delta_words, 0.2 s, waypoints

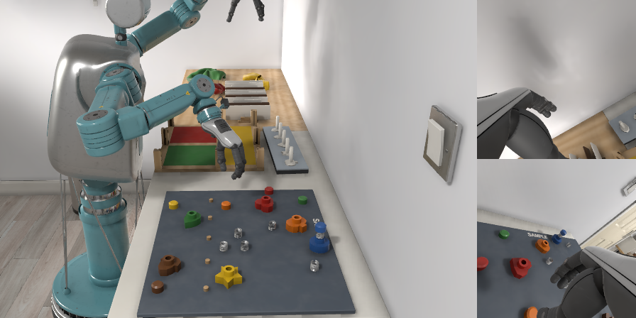R -22 537 1129, 3 100 -3, 62 -4 -78, 42, tips 15 18 124, 21 75 126, 4 76 125. L 24 238 1756, 0 100 0, -97 0 -25, 96, tips 15 12 123, 21 -106 124, 4 -106 125. Base. Camera 652, 0 41 91, 100 0 0

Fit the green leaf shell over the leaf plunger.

R left 57 near 41 cw 7t500499500i500500500m500500500 L right 0 B500500500
